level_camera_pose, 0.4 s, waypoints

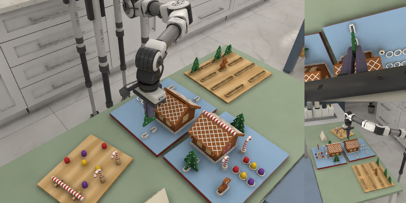R -12 657 642, 0 100 0, -68 0 74, 5. Base. Camera 781, 0 68 73, 100 0 0
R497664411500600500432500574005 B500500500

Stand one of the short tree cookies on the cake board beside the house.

R497674409500600500432500574000
